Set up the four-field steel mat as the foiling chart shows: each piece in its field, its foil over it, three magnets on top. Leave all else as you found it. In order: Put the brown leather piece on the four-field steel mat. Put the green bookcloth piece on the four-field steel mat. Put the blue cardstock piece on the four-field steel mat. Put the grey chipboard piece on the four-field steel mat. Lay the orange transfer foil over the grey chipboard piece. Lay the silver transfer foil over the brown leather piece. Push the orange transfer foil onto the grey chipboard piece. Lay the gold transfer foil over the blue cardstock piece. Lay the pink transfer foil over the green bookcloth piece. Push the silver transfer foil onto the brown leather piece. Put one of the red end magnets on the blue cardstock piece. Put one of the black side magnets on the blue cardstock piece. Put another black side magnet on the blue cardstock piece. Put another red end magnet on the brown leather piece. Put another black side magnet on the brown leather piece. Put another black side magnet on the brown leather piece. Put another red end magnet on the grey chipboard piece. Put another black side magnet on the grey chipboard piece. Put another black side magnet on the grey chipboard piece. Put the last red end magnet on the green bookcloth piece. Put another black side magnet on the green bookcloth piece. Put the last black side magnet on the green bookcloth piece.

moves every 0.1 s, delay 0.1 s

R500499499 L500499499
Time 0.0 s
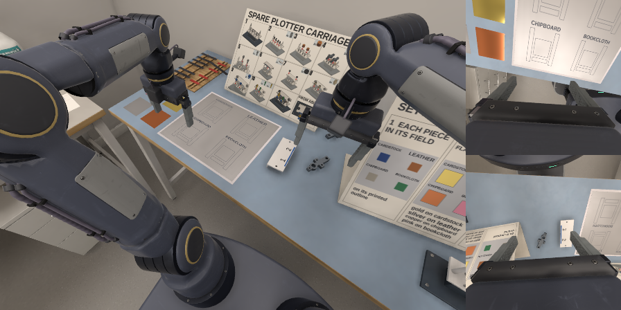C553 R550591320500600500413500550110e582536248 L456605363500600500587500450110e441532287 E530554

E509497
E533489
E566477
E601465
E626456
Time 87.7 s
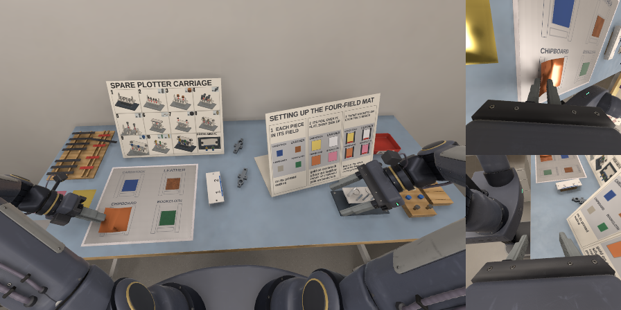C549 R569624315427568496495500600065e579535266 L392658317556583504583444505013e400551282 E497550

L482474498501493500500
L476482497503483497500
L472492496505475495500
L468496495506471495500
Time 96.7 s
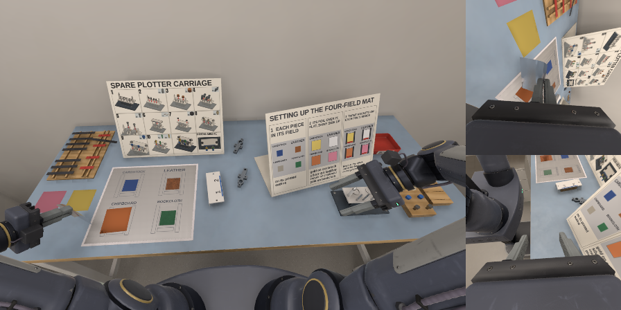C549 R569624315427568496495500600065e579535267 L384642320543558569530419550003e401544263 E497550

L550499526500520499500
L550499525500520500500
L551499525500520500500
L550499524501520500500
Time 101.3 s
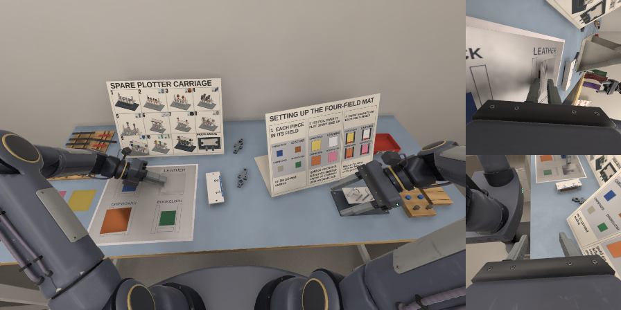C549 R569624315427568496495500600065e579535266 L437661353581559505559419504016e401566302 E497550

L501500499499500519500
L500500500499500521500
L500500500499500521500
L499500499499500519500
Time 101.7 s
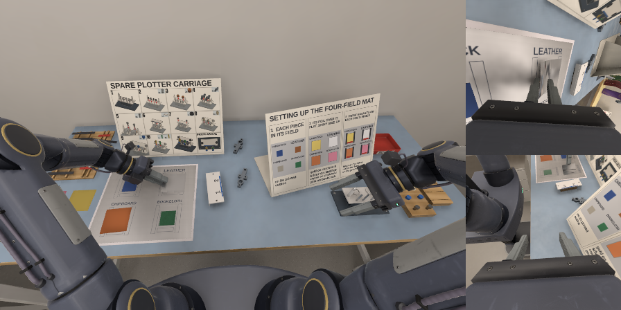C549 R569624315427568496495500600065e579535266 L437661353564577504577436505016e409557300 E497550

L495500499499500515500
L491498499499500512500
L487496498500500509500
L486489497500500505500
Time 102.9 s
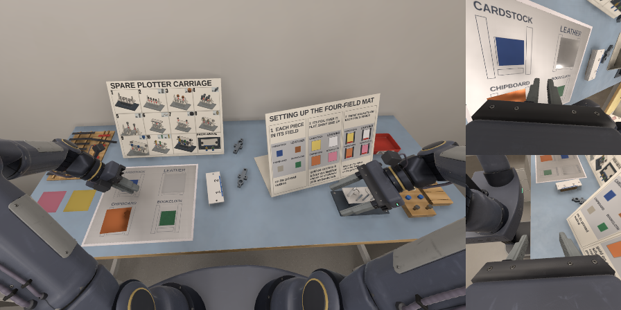C549 R569624315427568496495500600065e579535267 L412653335556583505583444507016e406548283 E497550

L463502457501498493500
L470507465501499494500
L482514479500500496500
L492518490499500498500
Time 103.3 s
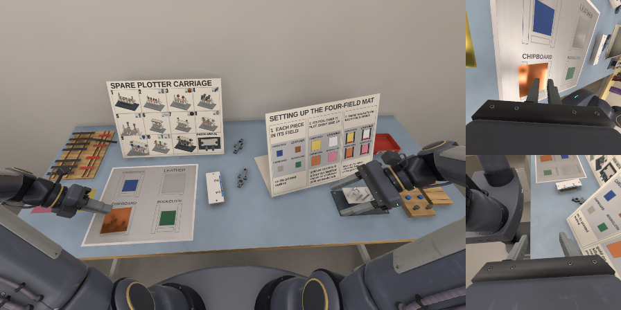C549 R569624315427568496495500600065e579535267 L399654320562578508577437508016e401550280 E497550

L497516496e494510510
L500511498e498506508
L501505499
hold
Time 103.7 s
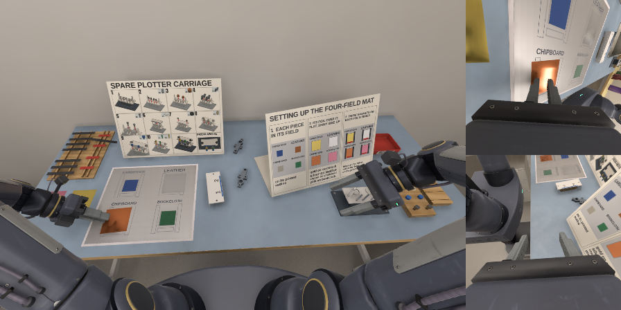C549 R569624315427568496495500600065e579535267 L397661318564576507576436509016e398554283 E497550

L500500499
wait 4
L500500499
hold
L500501499
hold
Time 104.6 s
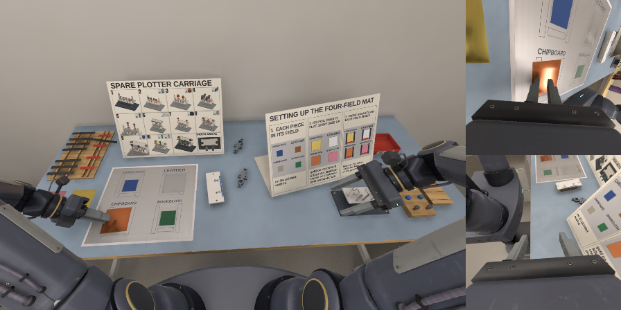C549 R569624315427568496495500600065e579535267 L397661318564577507576436509015e397555283 E497550

hold
L501501499
L502501499500501500500
L503500499500502500500
L504500499500502500500
L504500499500502500500
L504500499501502500500
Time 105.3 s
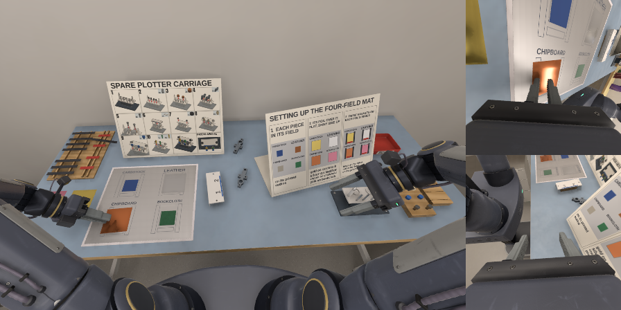C549 R569624315427568496495500600065e579535267 L398661318564577506576436507015e398555284 E497550

L504500499501502500500
L504500498500502499500
hold
L502500499500501500500
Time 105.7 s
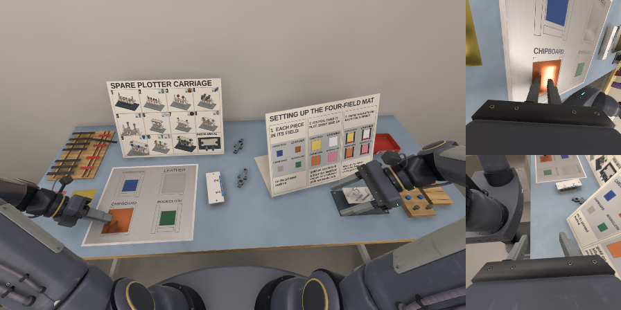C549 R569624315427568496495500600065e579535267 L399661317564577504576436505015e398554284 E497550

hold
hold
hold
L500489500500499500525
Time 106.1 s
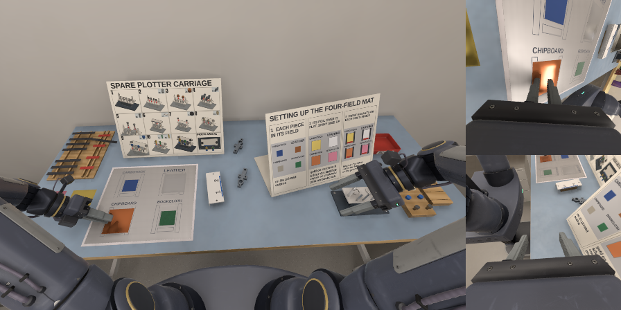C549 R569624315427568496495500600065e579535267 L399661317564577504577436504015e398554284 E497550

L498478502501496499500
L492477506502488498500
L486485510503480497500
L481491513504474497500
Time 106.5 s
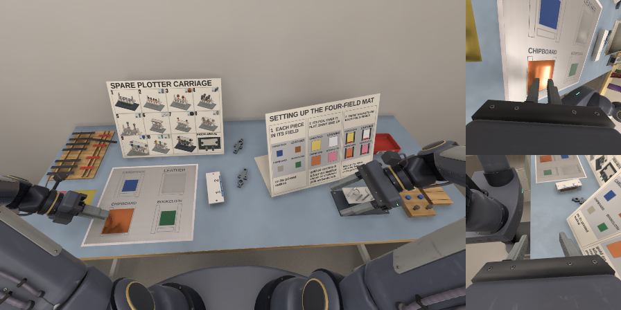C549 R569624315427568496495500600065e579535267 L397654319564575512575434512016e399551279 E497550

L478494515504470496500
L477495515504468496500
L477496515505469496500
L476496515505469497500
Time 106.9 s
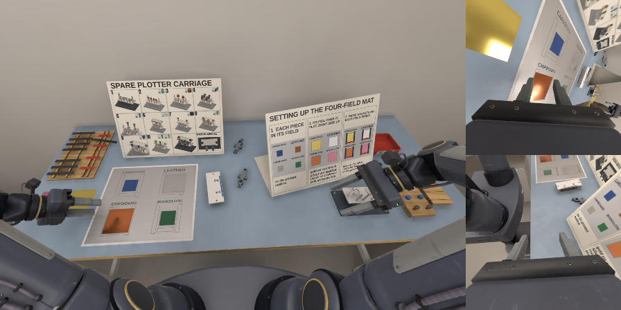C549 R569624315427568496495500600065e579535267 L389652325559571538563430534040e398550276 E497550

L474495515505468496500
L475495514504469496500
L474495513504468496500
L475495512505469497500
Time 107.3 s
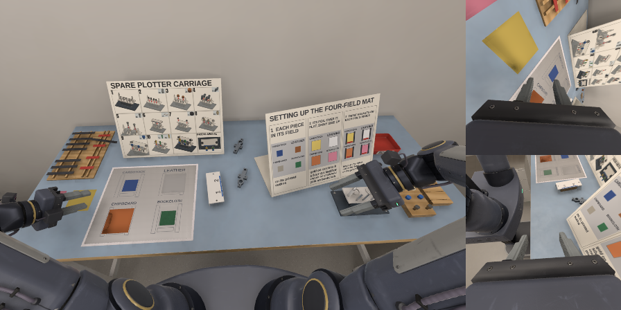C549 R569624315427568496495500600065e579535267 L379651331539565565539424553040e397549272 E497550

L475495512505470497500
L475496511504471497500
L477498510504473497500
L485506506503481498500
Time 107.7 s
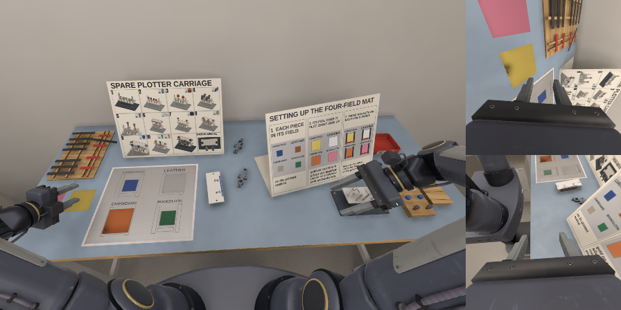C549 R569624315427568496495500600065e579535267 L368649337510560580510420559040e398548269 E497550

L491513502501489499500
L496512500
L499504500501499500500
hold
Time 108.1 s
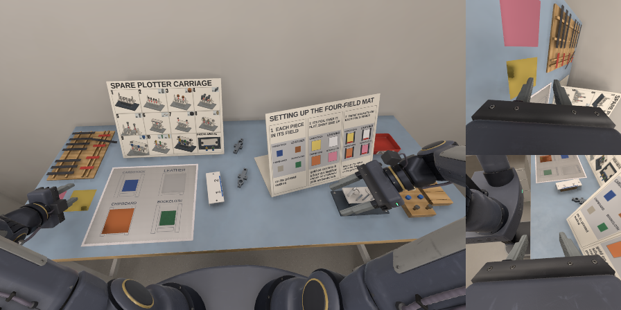C549 R569624315427568496495500600065e579535267 L363653338496558581497418558040e396550271 E497550

L501500499
hold
hold
L500499499
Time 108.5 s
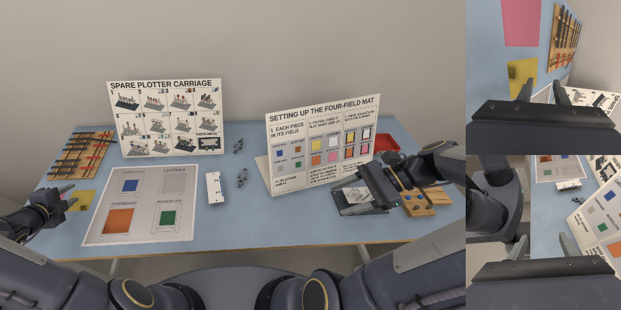C549 R569624315427568496495500600065e579535267 L363654339496557582497418557040e396550271 E497550

hold
L500500499
L501505500
L501511500
L501512500
L500511499
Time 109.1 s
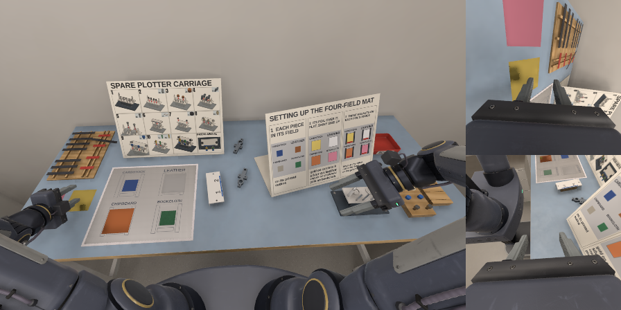C549 R569624315427568496495500600065e579535267 L364657339496557582497418557040e394553273 E497550

L500506499
hold
hold
hold
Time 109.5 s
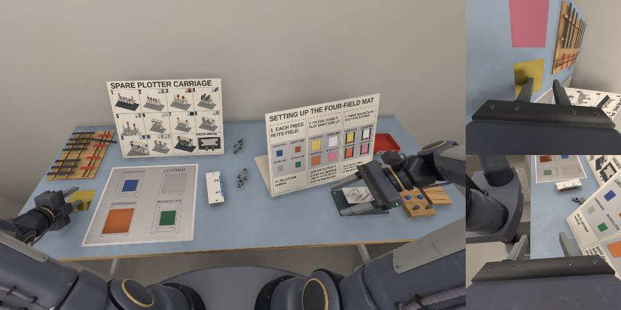C549 R569624315427568496495500600065e579535267 L363658339496557582497418557039e393554274 E497550

hold
L501502492
L501501481
L502501471
L502501467
L502501465
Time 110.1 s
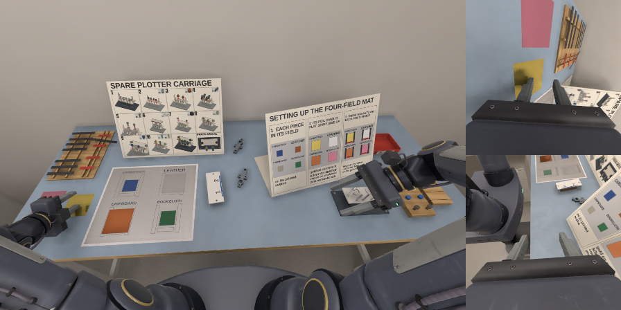C549 R569624315427568496495500600065e579535267 L364658331496557582497418557039e393552270 E497550

L502501464
L503501465
L502500465
L503501464
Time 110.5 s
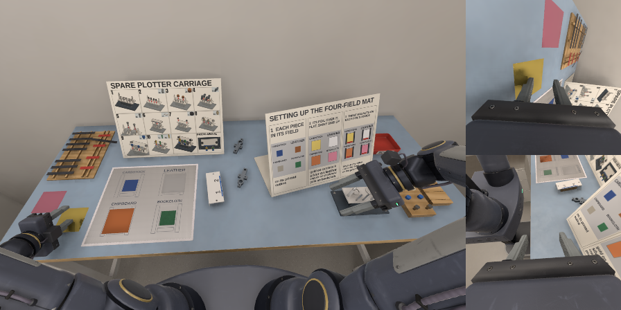C549 R569624315427568496495500600065e579535267 L365658318496557582497418557040e393551266 E497550

L503501465
L503501465
L502501465
L502501468
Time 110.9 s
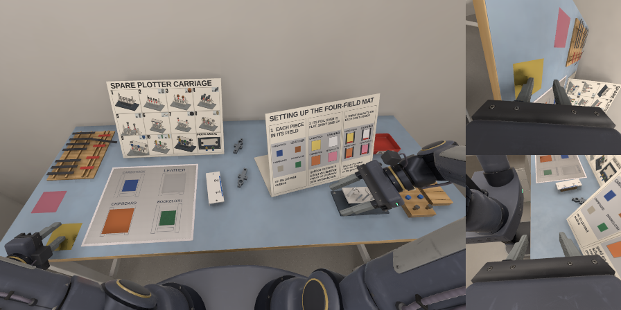C549 R569624315427568496495500600065e579535267 L365658304496557582497418557039e392551262 E497550

L502501472
L502501479
L501501488
L501500495
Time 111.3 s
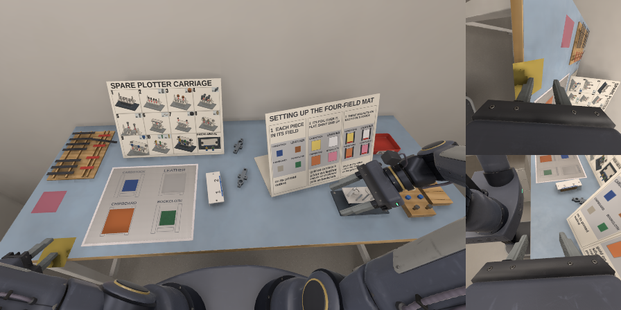C549 R569624316427568496495500600065e579535267 L366658295495557582497418557040e391552260 E497550

hold
L500501498
hold
hold
hold
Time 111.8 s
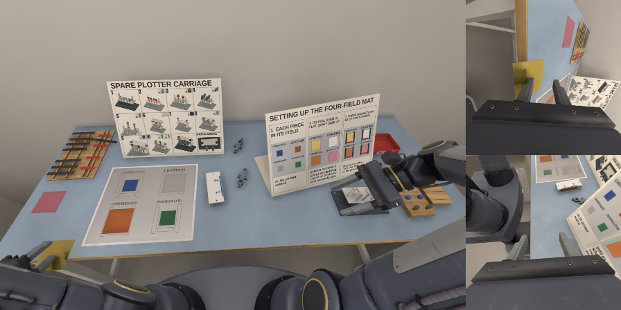C549 R569624315427568496495500600065e579535267 L366658294496557582497418557039e391552260 E497550

L501497493
L501494486
L501495477
L502501471499500500500
